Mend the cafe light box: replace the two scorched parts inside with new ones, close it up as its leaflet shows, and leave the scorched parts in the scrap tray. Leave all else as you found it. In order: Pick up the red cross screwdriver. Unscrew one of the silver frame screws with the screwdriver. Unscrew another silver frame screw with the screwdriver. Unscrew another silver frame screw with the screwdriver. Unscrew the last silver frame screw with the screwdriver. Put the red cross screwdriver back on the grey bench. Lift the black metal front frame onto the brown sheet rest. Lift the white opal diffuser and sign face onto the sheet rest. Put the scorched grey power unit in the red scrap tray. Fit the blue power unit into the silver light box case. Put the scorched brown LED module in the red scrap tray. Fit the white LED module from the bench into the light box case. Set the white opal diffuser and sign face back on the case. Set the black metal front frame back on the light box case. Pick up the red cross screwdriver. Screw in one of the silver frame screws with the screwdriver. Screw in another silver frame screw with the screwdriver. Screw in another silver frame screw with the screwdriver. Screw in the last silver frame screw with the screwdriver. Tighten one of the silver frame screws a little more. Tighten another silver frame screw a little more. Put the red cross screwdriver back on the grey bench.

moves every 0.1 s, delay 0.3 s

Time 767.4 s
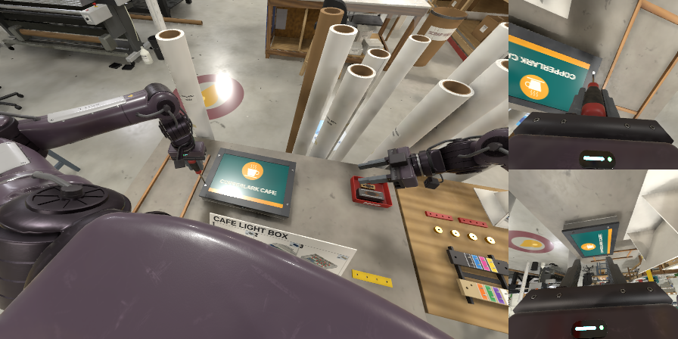C558 R585620323433571522469499405047e626557232 L443641342500600500400500496029e386558298 E523557

L499502497
L499503496
L499504497
L499505498
L500505498
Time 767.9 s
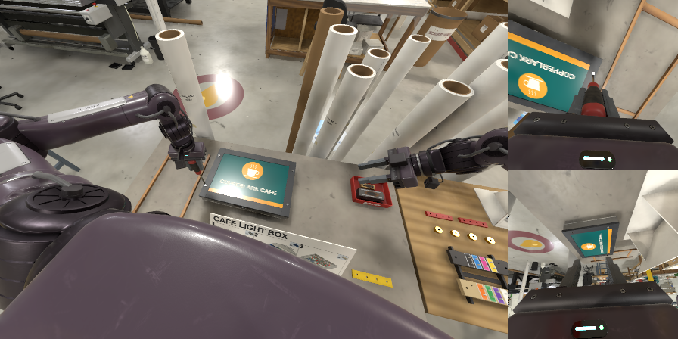C558 R585620323433571522469499405047e626557232 L443642341500600500400500495029e386558298 E523557

L500504498
L499503499500501500500
L499503499500504500500
L500504500500509500500
L500503500500517500500
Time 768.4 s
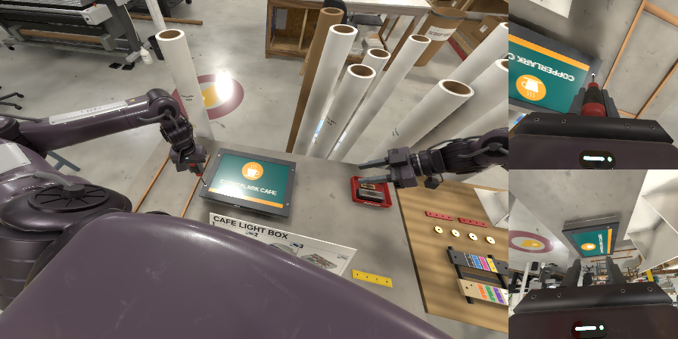C558 R585620323433571522469499405047e626557232 L443644341500600501400500496029e386558298 E523557

L500503501500524500500
L500503501500532500500
L500503501500539499500
L500502501501545499500e501498502
L500502501501549499500
